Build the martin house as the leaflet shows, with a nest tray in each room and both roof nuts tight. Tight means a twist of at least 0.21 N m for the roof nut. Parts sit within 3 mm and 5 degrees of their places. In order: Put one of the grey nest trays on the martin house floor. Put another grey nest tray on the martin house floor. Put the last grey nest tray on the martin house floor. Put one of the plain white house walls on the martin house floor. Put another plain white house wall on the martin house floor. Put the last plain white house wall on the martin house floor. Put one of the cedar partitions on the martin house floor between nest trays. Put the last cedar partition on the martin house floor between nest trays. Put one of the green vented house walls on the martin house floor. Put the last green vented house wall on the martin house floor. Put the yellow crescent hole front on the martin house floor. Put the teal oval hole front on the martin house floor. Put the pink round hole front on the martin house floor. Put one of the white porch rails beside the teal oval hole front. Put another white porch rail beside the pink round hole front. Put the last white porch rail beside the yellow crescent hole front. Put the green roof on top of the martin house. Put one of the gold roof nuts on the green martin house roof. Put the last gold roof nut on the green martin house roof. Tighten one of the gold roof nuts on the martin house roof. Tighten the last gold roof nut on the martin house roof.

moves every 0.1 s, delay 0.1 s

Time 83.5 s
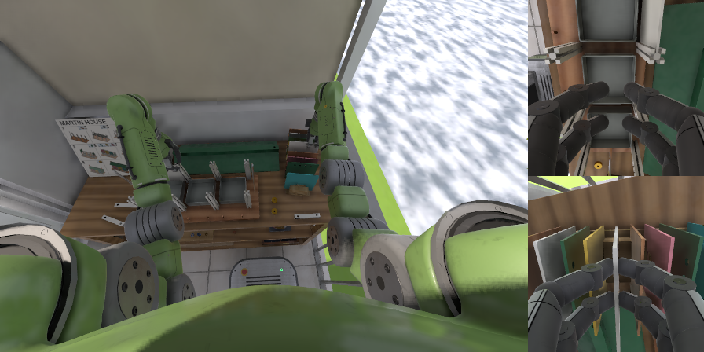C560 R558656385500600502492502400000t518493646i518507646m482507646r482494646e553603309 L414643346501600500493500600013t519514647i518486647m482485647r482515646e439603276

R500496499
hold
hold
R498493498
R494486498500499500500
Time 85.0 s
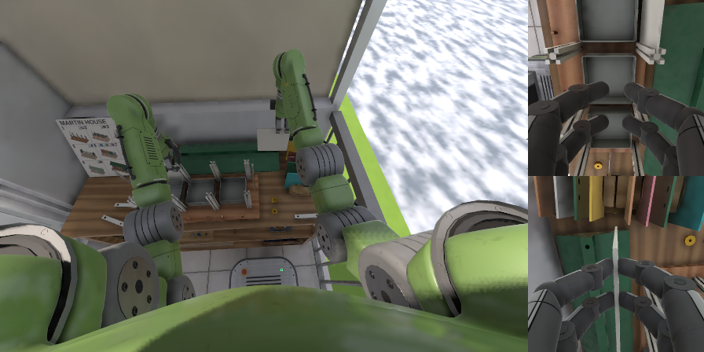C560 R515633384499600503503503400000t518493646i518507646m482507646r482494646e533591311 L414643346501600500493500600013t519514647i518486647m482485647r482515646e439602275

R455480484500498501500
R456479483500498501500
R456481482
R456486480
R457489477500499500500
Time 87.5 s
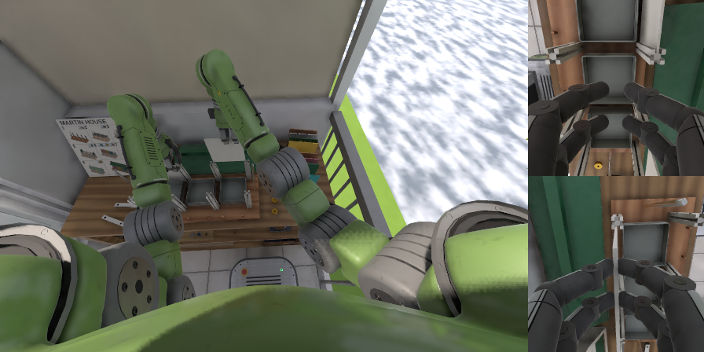C560 R471626363499600503508503400000t518493646i518507646m482507646r482494646e512588302 L415643346501600500493500600013t519514647i518486647m482485647r482515646e439602275

R501504497e500499500
R501505498500499500500e500502501
R501507498e500505502
R501506499e500504501
R501505500
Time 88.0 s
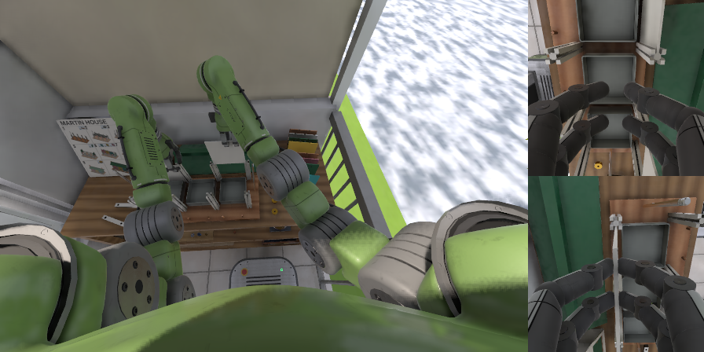C560 R471629363500600502509502400000t518493646i518507646m482507646r482494646e512589302 L415643346501600500493500600013t519514647i518486647m482485647r482515646e439602275

hold
hold
hold
hold
R501507499
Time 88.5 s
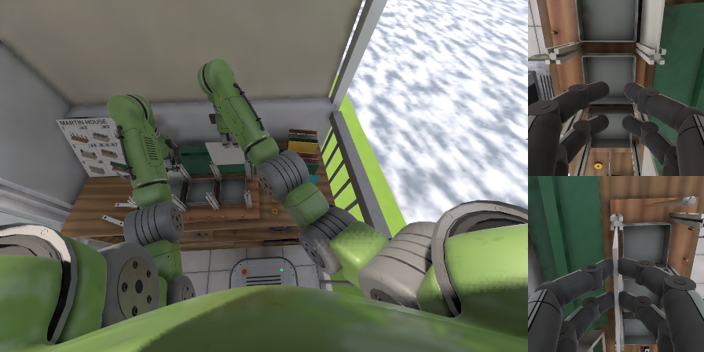C560 R471631363500600502508502400000t518493646i518507646m482507646r482494646e512590302 L415643346501600500493500600013t519514647i518486647m482485647r482515646e439602275

R501516499
R501526499
R501533499
R502540499
R502542499
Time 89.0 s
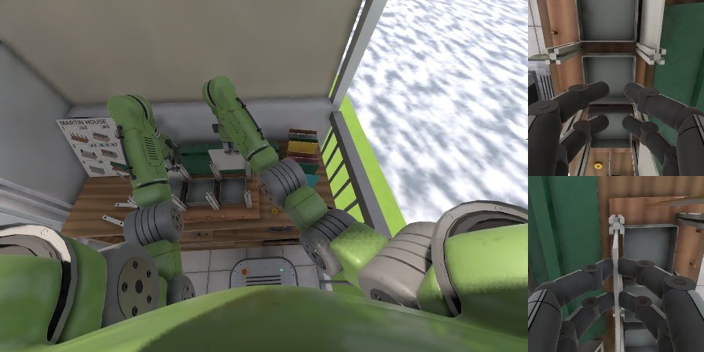C560 R471644363500600502509502400000t518493646i518507646m482507646r482494646e512597301 L415643346501600500493500600013t519514647i518486647m482485647r482515646e439602275

R502539499
R502533499
R501524499
R501517499
R501512499
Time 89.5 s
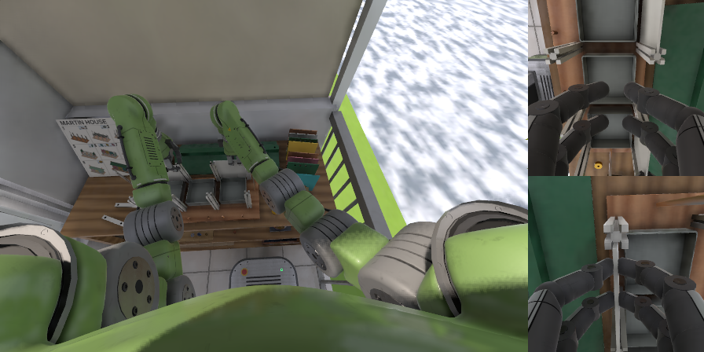C560 R471662363500600502508502400000t518493646i518507646m482507646r482494646e513607300 L415643346501600500493500600013t519514647i518486647m482485647r482515646e439602275

R502509499t500517490i500474485m500474485r500526485
R502504499t500506497i500490496m500491496r500509496
Rt500499500i500501500m500501500r500499500
Rt500499500m500501500r500499500
Rt500498500i500501500m500501500r500499500
Rt500498500i500501500m500501500r500498500
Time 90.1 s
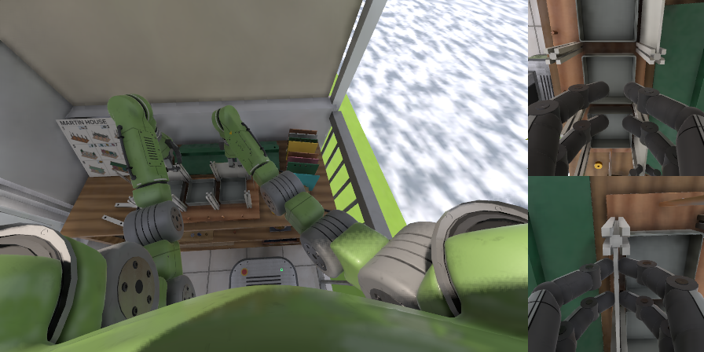C560 R471665363500600502508502400002t518491646i518510647m482510647r482491647e514609300 L415643346501600500493500600013t519514647i518486647m482485647r482515646e439602276

Rt500496500i500504500m500504500r500495500
Rt500496500i500505499m500505499r500495499
Ri500504500m500504500r500496500
Rm500502500
hold
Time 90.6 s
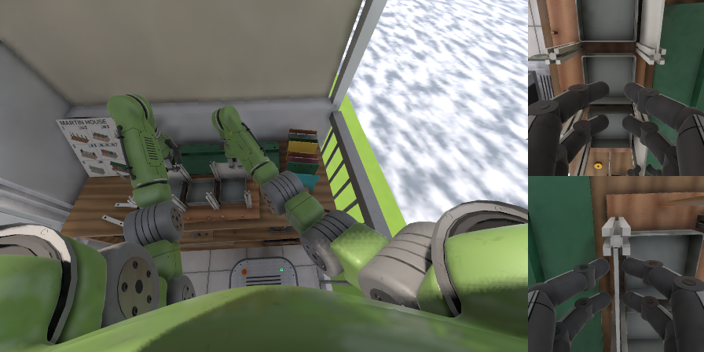C560 R471666363500600502509502400011t518487646i518514646m482514646r482486646e514609299 L415643346501600500493500600013t519514647i518486647m482485647r482515646e439602275

Rt500499500
Rt500499501
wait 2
R502491499
R504482499
R506481500500501500500
R510484500
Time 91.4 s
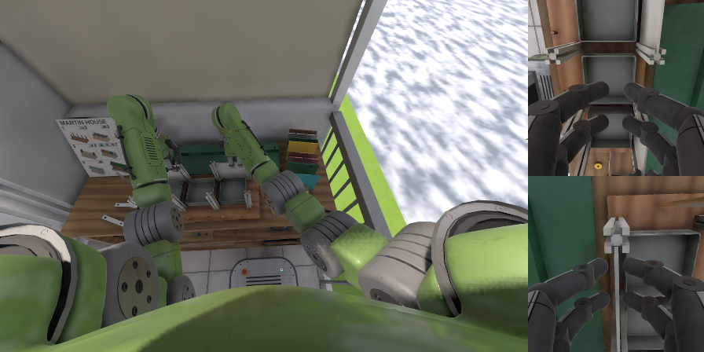C560 R472661363499600503508503400013t518485647i518515647m482514646r482486646e514608299 L415643346501600500493500600013t519514647i518486647m482485647r482515646e439602275

R520486501500502500500
R531488503500503500500
R541490505499503500500
R549493506499504500500
R554496507500505500500
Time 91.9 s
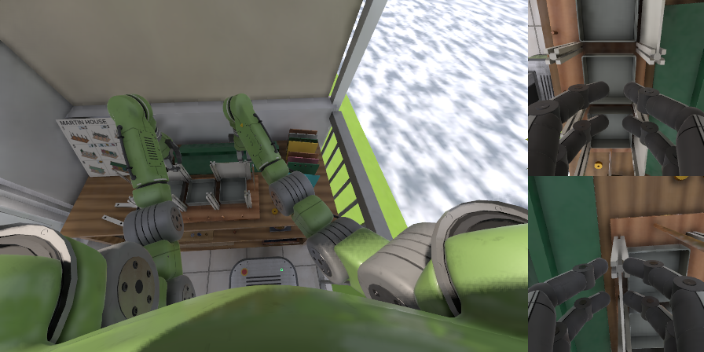C560 R484655365499600503504503400013t518485647i518515647m482514646r482486646e521608299 L415643346501600500493500600013t519514647i518486647m482485647r482515646e439602275

R555498506500505499500
R555501507499505499500
R556504508499505499500
R556503507500505500500
R555501506500505500500
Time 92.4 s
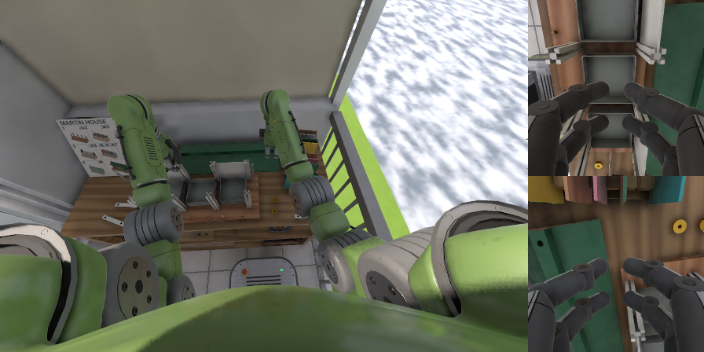C560 R517655370499600502494502400013t518485647i518515647m482514646r482486646e537611298 L414643346501600500493500600013t519514647i518486647m482485647r482515646e439602275

R549502504500504499500
R541503503500504499500
R528504501500503499500
R517504501500502499500
R508502500
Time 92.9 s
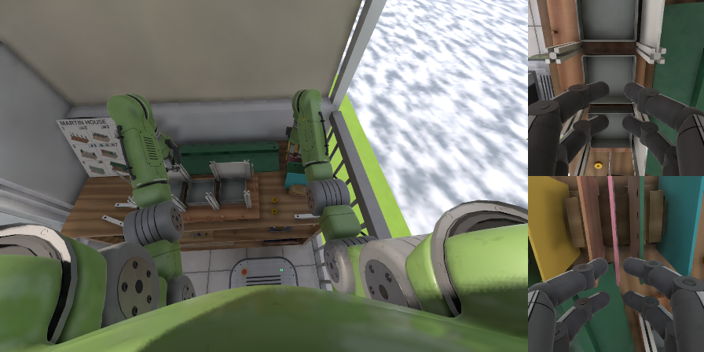C560 R537657372499600502487502401013t518485647i518515647m482514646r482486646e544612298 L414643346501600500493500600013t519514647i518486647m482485647r482515646e439602275

hold
R501499499
hold
B500500501
B501500510
B503500527
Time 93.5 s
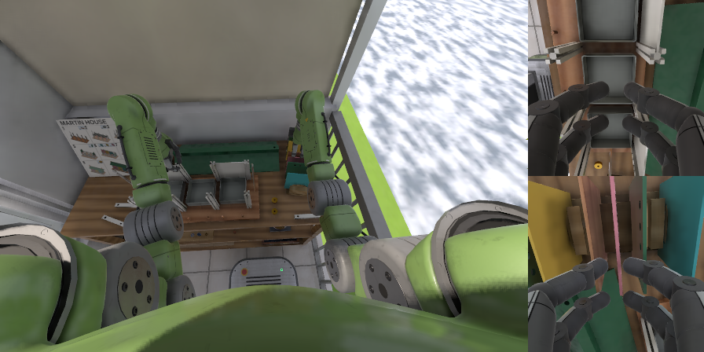C560 R539657373500600502486502401013t518485647i518515647m482514646r482486646e544612298 L414643346501600500493500600013t519514647i518486647m482485647r482515646e438602275

B505500544
L499500500500500499500 B506501555
B507501559
B506501557
B505501549
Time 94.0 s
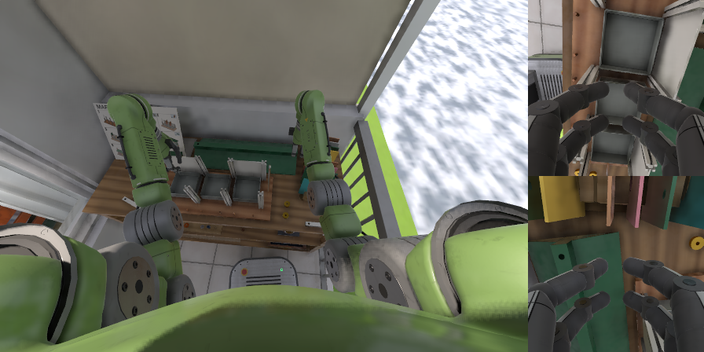C560 R539657373500600502486502401013t518485647i518515647m482514646r482486646e544612299 L415643346501600500493500600013t519514647i518486647m482485647r482515646e438602274

L501498497 B504501534
B502500515
hold
hold
hold
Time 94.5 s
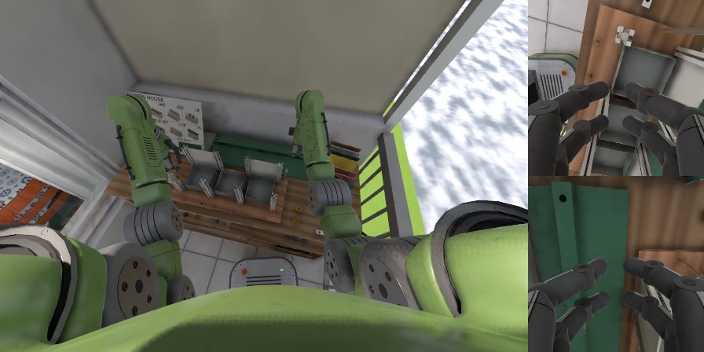C560 R539657372500600502486502401013t518485647i518515647m482514646r482486646e545612298 L415643346502600500493500600013t519514647i518486647m482485647r482515646e439602275

hold
hold
R508499500500501500500
R518500501500502500500
R528499503500502500500
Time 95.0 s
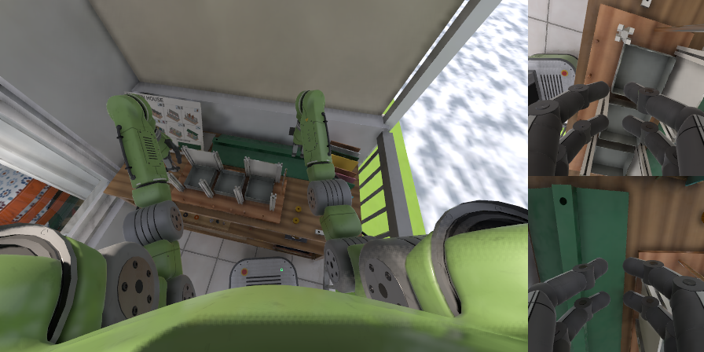C560 R541657373500600502486502401013t518485647i518515647m482514646r482486646e546612298 L415643346502600500493500600013t519514647i518486647m482485647r482515646e439602276

R536498505500503500500
R542497507500504500500
R547497507500505500500
R550497506500505500500
R551498504500504499500
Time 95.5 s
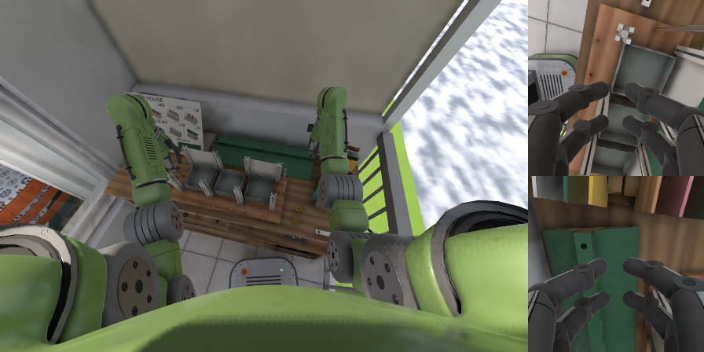C560 R560657376500600501479501402013t518485647i518515647m482514646r482486646e554610301 L414643346501600500493500600013t519514647i518486647m482485647r482515646e439602276

R551497504500504499500
R552497504501505500500
R551499504501505500500
R547502504500504499500
R541503505500504499500
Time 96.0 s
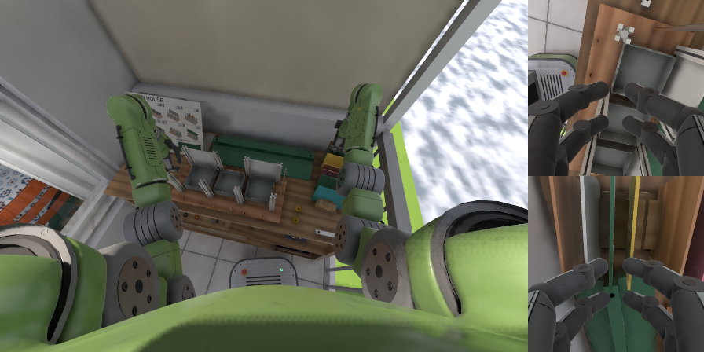C560 R588656379500600501471501404013t518485647i518515647m482514646r482486646e567605307 L414643346501600500493500600013t519514647i518486647m482485647r482515646e438602275

R534504504501504499500
R525504501
R516502499501501499500
R508500498
hold
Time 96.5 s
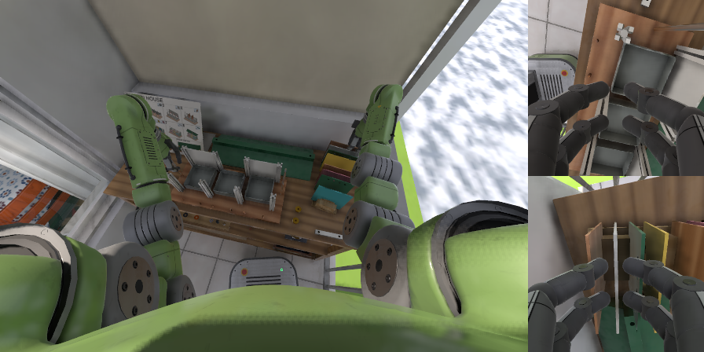C560 R605658381500600501466501406013t518485647i518515647m482514646r482486646e575601310 L414643346501600500493500600013t519514647i518486647m482485647r482515646e438602275

hold
hold
hold
hold
R498499499
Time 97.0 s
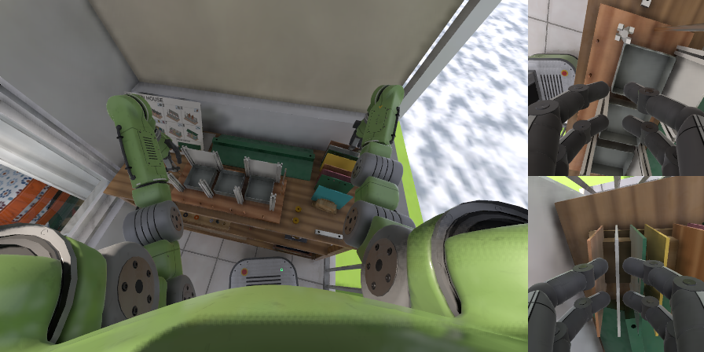C560 R606659381501600501466502406013t518485647i518515647m482514646r482486646e575601310 L414643346501600500493500600013t519514647i518486647m482485647r482515646e438602275

R497499498
hold
hold
hold
R501503498500501500500
R502506497
